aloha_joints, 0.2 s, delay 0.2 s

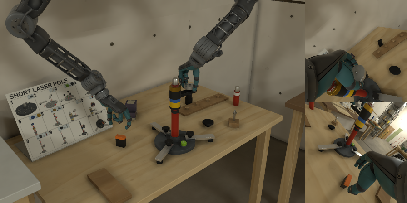R joints -40 33 -51 92 -78 -28 92, 23 -126 112, 0 0 -100, 88 47 0, 66, tips 15 6 124, 24 88 125, 6 87 125, -10 41 66. L joints 46 40 -105 109 78 -76 -112, 173 151 257, 0 0 -100, 100 -8 0, 46, tips 14 -15 124, 24 -77 125, 6 -75 125, -10 -42 56. Torso joints 636. Base. Camera 1100 -794 805, -71 56 -42, 63 77 -2
[0.810, 0.700, -1.832, 1.898, 1.355, -1.332, -1.963, 0.48, 0.014, -0.015, 0.124, 0.024, -0.077, 0.125, 0.006, -0.075, 0.125, -0.010, -0.042, 0.056, -0.690, 0.581, -0.889, 1.600, -1.356, -0.494, 1.606, 0.69, 0.015, 0.006, 0.124, 0.024, 0.088, 0.125, 0.006, 0.087, 0.125, -0.010, 0.041, 0.066, 0.636, 0.000, 0.000, 0.000]

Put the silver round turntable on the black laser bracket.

[0.812, 0.697, -1.829, 1.897, 1.359, -1.336, -1.962, 0.33, 0.016, -0.028, 0.122, 0.023, -0.070, 0.124, 0.006, -0.070, 0.123, -0.010, -0.041, 0.057, -0.691, 0.582, -0.889, 1.601, -1.355, -0.494, 1.605, 0.69, 0.015, 0.005, 0.124, 0.024, 0.088, 0.125, 0.006, 0.088, 0.125, -0.010, 0.041, 0.066, 0.636, 0.000, 0.000, 0.000]
